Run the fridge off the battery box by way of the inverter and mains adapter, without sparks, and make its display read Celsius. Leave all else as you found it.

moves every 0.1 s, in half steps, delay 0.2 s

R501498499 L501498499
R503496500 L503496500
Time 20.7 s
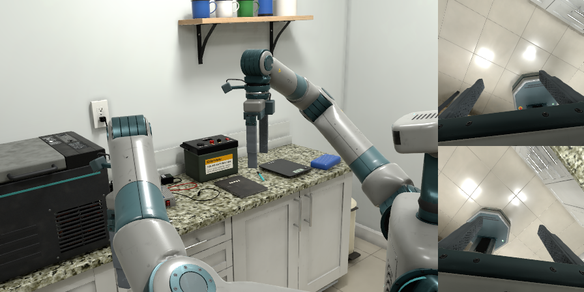C516 R524589524500600499531501595128e578562576 L457611429500600499531501595128e484581358

R503488500e497492500 L503488500e499492504
R503478500e497482500 L503478500e499482504
R501466499e497468500 L503466500e499468501
R503454497e497458500 L501454499e499458501
R501444499e496450499 L501444499e499448504
R503434500e496444496 L501432499e500442506
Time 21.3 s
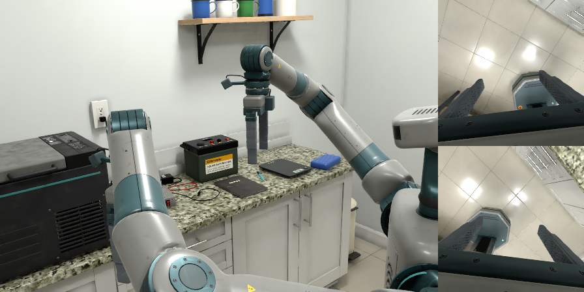C516 R524585524500600499531501595128e578559576 L457608429500600499531501595128e484579358

R503434500e496444496 L503432500e499442507
R503436500e496444496 L503436500e499444504
R503442497e496446499 L503442500e499448504
R501442499e496446499 L501444499e497448503
R501442499e496446499 L501442499e497446503
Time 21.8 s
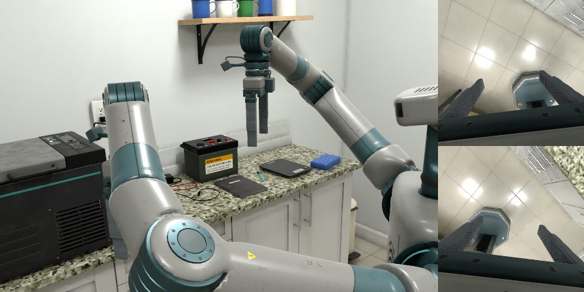C516 R524573524500600499531501595128e578548575 L457595429500600499531501595128e484567358

R501440499e496446499 L501442499e499444501
R501444499e496446499 L501442499e499446501
R501442499e496446499 L503442500e497446503
R503444500e497446500 L503444500e497448503
R503442500e497446500 L503442500e497446503
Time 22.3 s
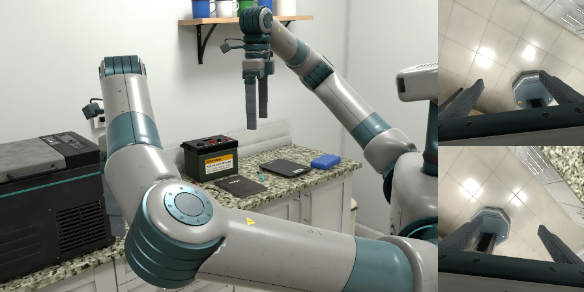C516 R524562524500600499531501595128e578536575 L457583429500600499531501595128e485556358

R504442498e497446500 L503442497e500444503
R503444497e496448499 L503442497e499446501
R503444497e496448499 L503444497e499448504
R501446499e496450499 L503446500e497450503
R501446499e496450499 L503446500e499450504
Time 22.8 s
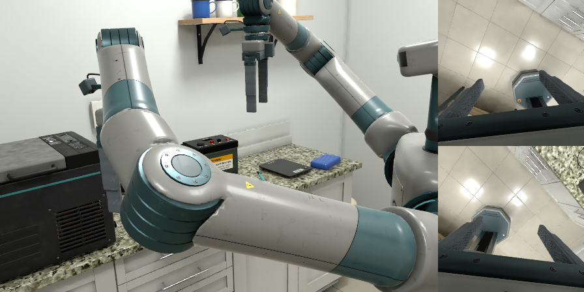C516 R524550524500600499531501595128e578525575 L457572429500600499531501595128e485544358

R503450500e496452502 L503450500e497452503
R503448500e496450502 L503448500e497450503
R503444500e497446500 L501444499e497446503
R501442499e496444499 L501440499e499444504
R503442497e496446499 L501442499e499446504
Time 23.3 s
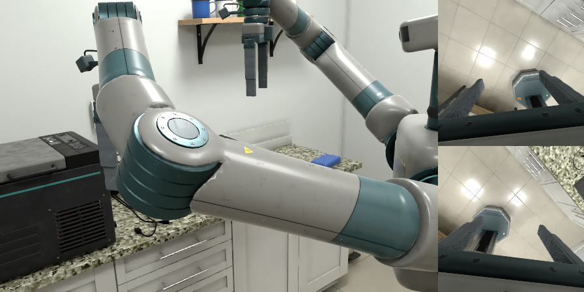C516 R524540524500600499531501595128e578514575 L457562429500600499531501595128e484534358

R503444497e496448499 L503444500e499448504
R503450500e496452502 L503450500e497452503
R503460500e496456504 L503460500e497458500
R503472500e496470504 L501472499e497470500
hold
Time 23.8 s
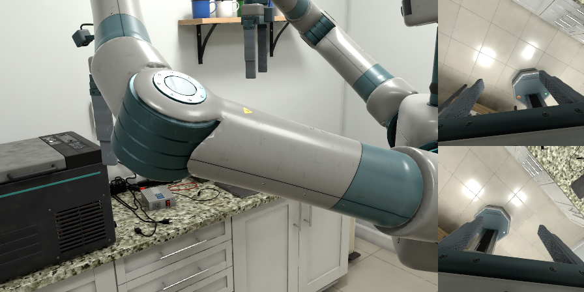C516 R524529524500600499531501595128e578503575 L457551429500600499531501595128e484522358

hold
L504496498
hold
hold
hold
hold
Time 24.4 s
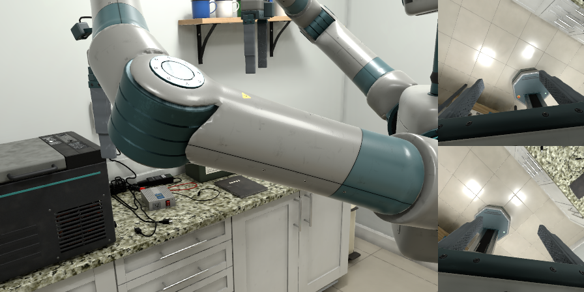C516 R524527524500600499531501595128e578499576 L457549429500600499531501595128e484519357

B502499499
B506495497
B513490494
B520485491
B526480488
B532475485
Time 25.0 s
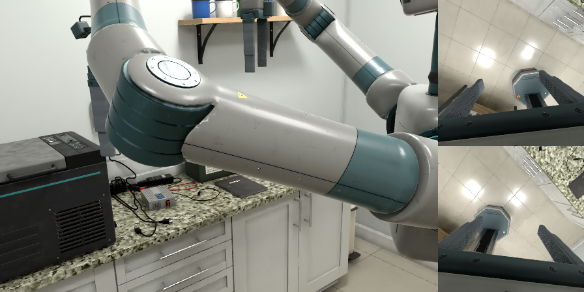C516 R523526526500600500532500595128e577499579 L456548432500600500532500595128e482519361

B537470483
B542467481
B546464479
B549461477
L501498501 B551459476
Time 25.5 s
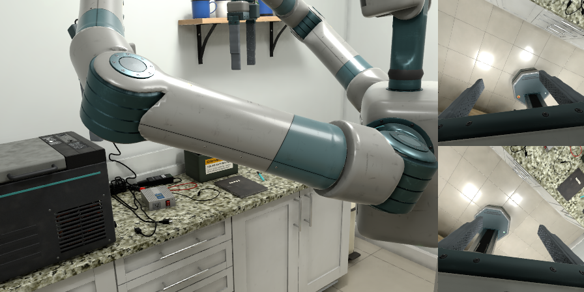C516 R516526551500600500537500593128e573499600 L443549461500600500538500593128e466519388

B553458475
B555456474
B555456474
B555456474
B553457474
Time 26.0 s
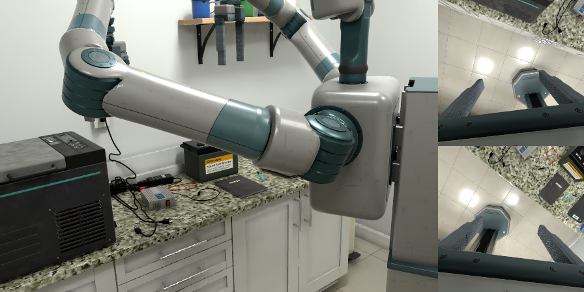C516 R509526590500600499546500589128e570499634 L428548506500600499546501589128e444519432

B551459476
B548462477
B545465479
B541468481
B536471483
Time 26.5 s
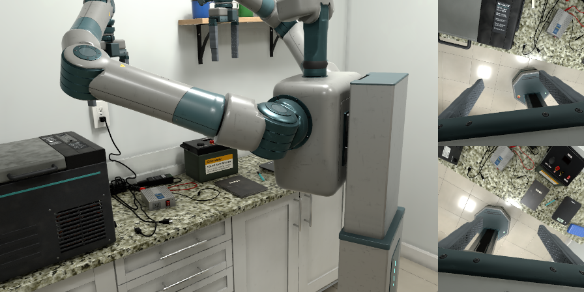C516 R505527631500600499554501584128e570499667 L417548555500600499554501584128e426518478

B531476485
B525481488
B519486491
B512490495
B506495498
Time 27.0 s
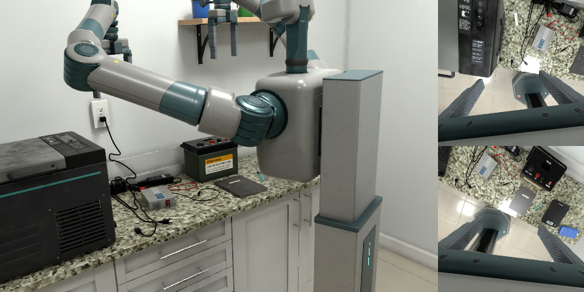C516 R505527657500600499559501581128e572499689 L412548587500600499559501581128e416518509

hold
hold
hold
hold
hold
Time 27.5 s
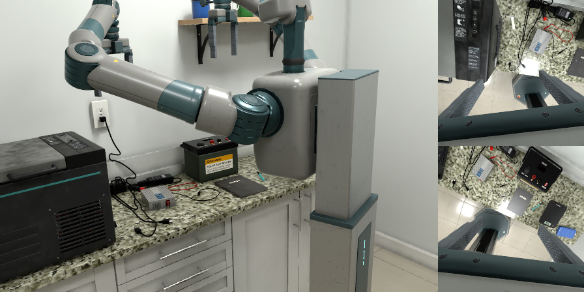C516 R505526661500600499559501580128e572499694 L411548591500600499560501580128e415518515

hold
hold
hold
R484540485499510499460e501494496 L505530530506504508460e503494503
R465582476499520499460e500486492 L504562564512510517460e504488504
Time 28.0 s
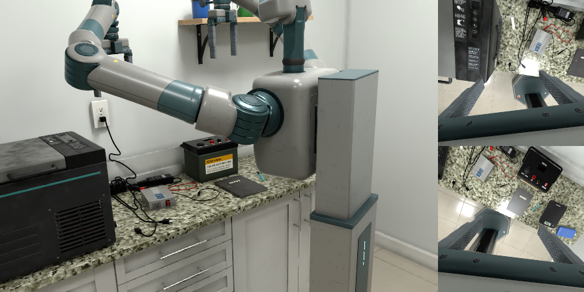C516 R504527661500600499559501580128e572499694 L411548592500600499560501580128e414518515

R452618469497528497460e486496495 L495584596519514523460e502498518
R448630468497530497460e468512502 L481584611522516526460e497516533
R445634468497532497460e452528507 L469576621525518526461e494532547
R442634465497532497486e442536509 L456566626525518526500
R444632466496532499500e439540509 L448556629525518526500
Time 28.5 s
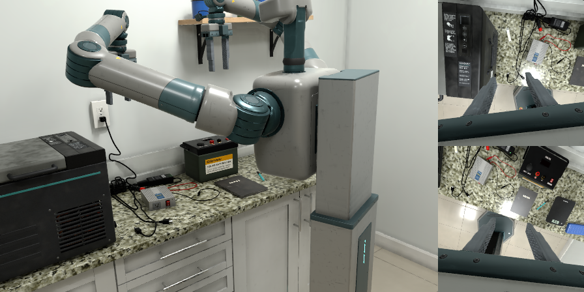C516 R498542657501600498569500572056e571498693 L410559604489599508564501577053e415518517

R447630466496532499500e435552513 L441546631525516526500
R442628471496532499500 L436540632526516525500
R438628475496532499500 L434536632525516523500
R433626481494532500500 L431532632526516522500
R427626487494534500500 L431530632526516522500
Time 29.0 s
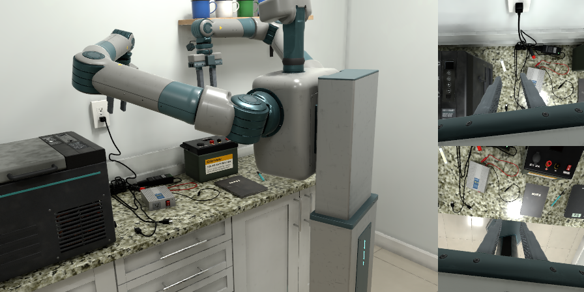C516 R486569651503600496584500555042e558506695 L400571630475594525573501569043e414525529

R422624496494534500500e426564497 L435532622523514519500
R418624506496534499500e428564492 L439534610520510516500
R411620516497532500500 L445536591513506512500
R407614523496532502500 L453534574509504508500
R406608530496532502500 L469524548506502505500
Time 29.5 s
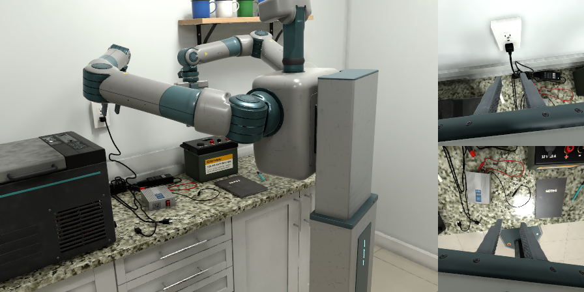C516 R471595649503600491594500534042e543519695 L387578656468585542579500561043e416534543

R406602536496532502500 L484512523
R408600537496532502500
R405600537497532503500e431574471
R404602539497532503500
R402602540497532503500
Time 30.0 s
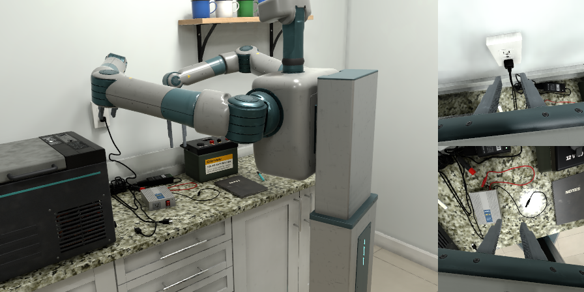C516 R452617655502599487599500512042e529534692 L380583666465582546580501560043e418538551

R401604541497532503500
R401604541497532503500
R411606537497528503500
R426606532499524501500
R451602523500518503500
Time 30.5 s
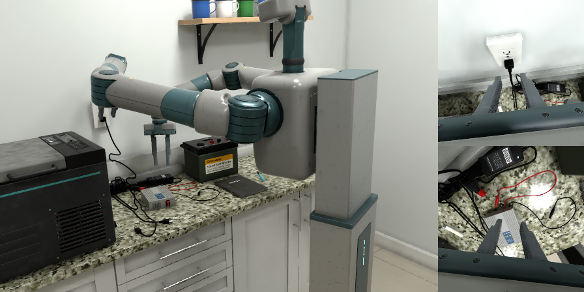C516 R432639664499599484599500490042e515550684 L380583666465582546580501560043e418538551

R471592514
R488562507
R496532504
hold
hold
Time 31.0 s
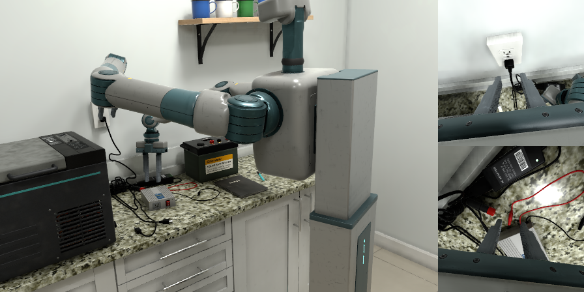C516 R421659668496598483598500478042e506567674 L380583666465582546580501560043e418538551

hold
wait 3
R504494498 L504496498
hold
hold
R504496498
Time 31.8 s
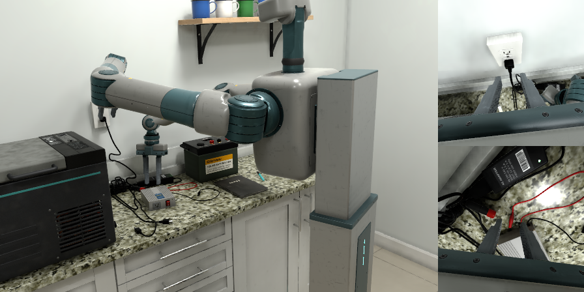C516 R421660669496599483598501478042e506568674 L380583666465582546580501560043e418538551

hold
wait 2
R503506503500504500478 L488512516
R504516507500506500500 L473526532
R504530507 L469534542
R503540506 L472532539
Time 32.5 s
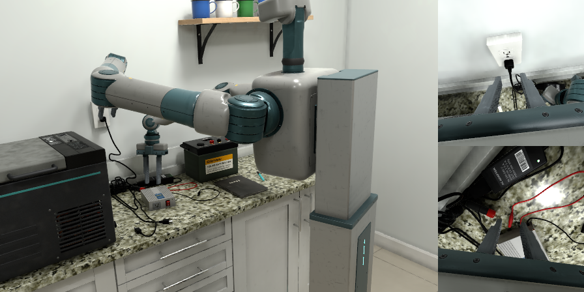C516 R421660669495599483597501478036e506568674 L380583666465582546580500560043e418538552

R503546500 L482518525
R503544497 L492508512
R504532496
hold
hold
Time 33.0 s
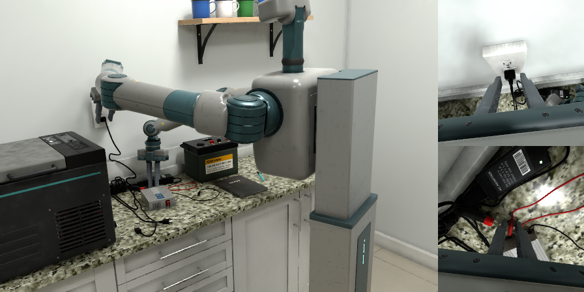C516 R421668670495598483597500475020e505573672 L375589673466582546580500560043e422542560

hold
R504500498500500500480 L503498497500500500460
L503498497500500500460
R503498497 L503498497500500500460
hold
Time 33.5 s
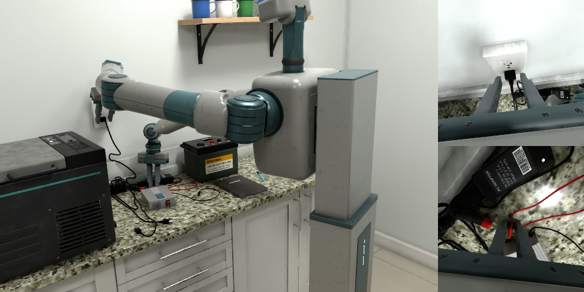C516 R422670670495599483597501475010e505575671 L374589674465582546580501560041e422542561

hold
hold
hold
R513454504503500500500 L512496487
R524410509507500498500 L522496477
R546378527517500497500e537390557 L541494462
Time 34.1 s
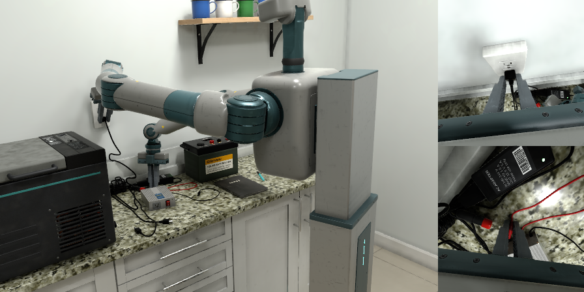C516 R422670670495598483597500475009e505575671 L374589674465582546580500560024e422542561

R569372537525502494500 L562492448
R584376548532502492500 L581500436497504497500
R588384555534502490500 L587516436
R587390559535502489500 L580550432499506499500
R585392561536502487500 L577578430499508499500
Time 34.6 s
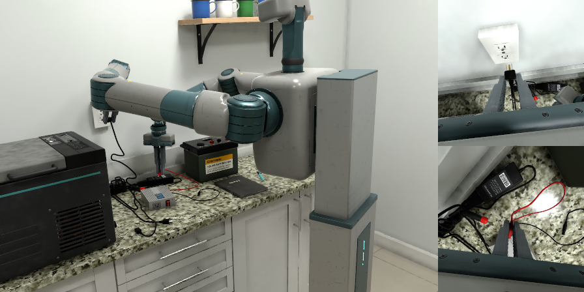C516 R432648676498600498597502475009e513554682 L384589666465581546580501559025e418541551

R588390561539502487500 L573592425500508497500
R593390562543502486500 L574596421500508497500
R593400559546504486500 L575594420500508497500
R590414556549504486500 L577594421499510499500
R581432551550504484500e510456490 L574596424499510499500
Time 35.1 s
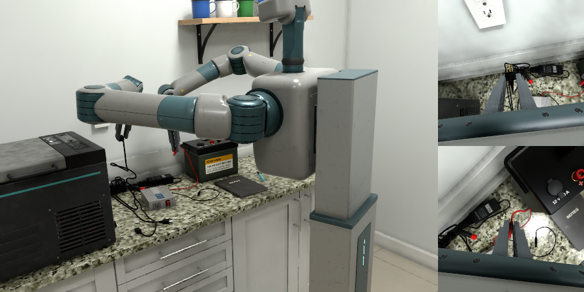C516 R450627688505597524597501474009e523532687 L398605651467581548583501556024e412547536

R575444548550504484500e501474490 L571598424499510499500
R567456546550504484500e494498495 L571598424500508500500
R562464542550504484500e486506492 L571594424500508500500
R559472536550502484500 L573594425500508500500
R556478531550502484500 L570590426499508499500
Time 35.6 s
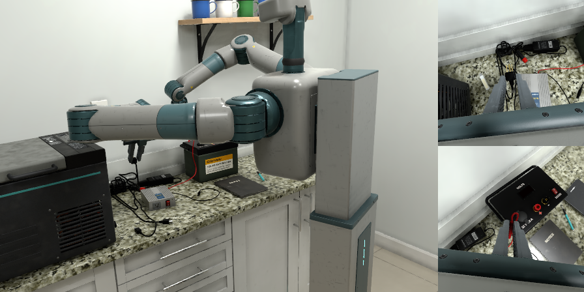C516 R465615698515582555596501472009e527522686 L412624636470582550586501550024e408558522

R555482526550502484500 L570592426499508499500
R553482525549504486500 L571592427499510499500
R553486525549504486500 L571596427499510499500
R553488525549504486500 L571598430500510500500
R552492524550502484500 L569602435500508500500
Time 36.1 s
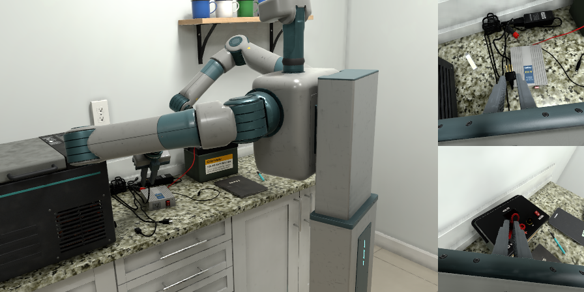C516 R476611704524557579596500471009e522522683 L426643621473582551589501545024e408570512

R550498522548502484500e445534459 L562602446500508500500e517572470
R545518520543502486500e444548461 L542592476e515558492
R536534517535502489500e450568472 L517576505499504499500
R524534512524502492500 L503550517
hold
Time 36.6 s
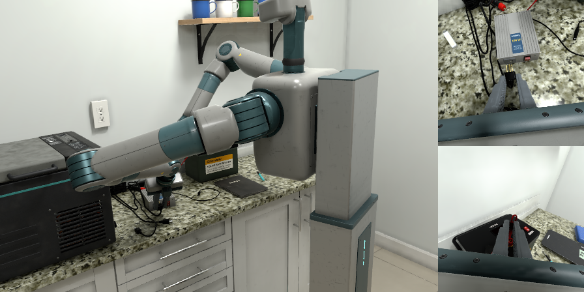C516 R486612708530526592595500469009e513527676 L437663611476581553592500540024e411585504

hold
L499508499
hold
hold
hold
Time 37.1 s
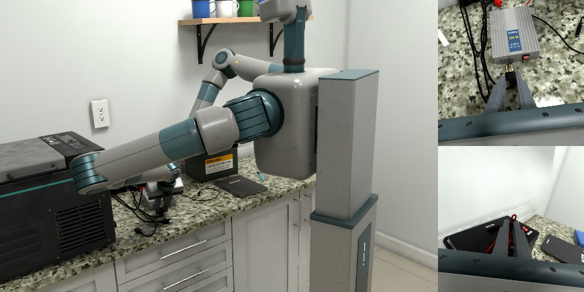C516 R488615709531518594595500469009e508534674 L437667613477581553592500540024e412588506

hold
hold
R501500501
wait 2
R502510504
R500518506501498501500
R500518506e497522503
Re500520506
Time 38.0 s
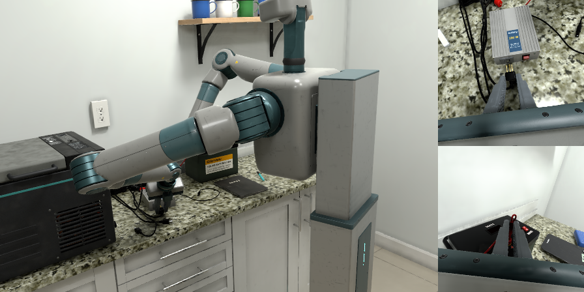C516 R488616710531518593595500469009e508535674 L437667613477581553592500540024e412588506

hold
R500508503497500500500
hold
hold
hold
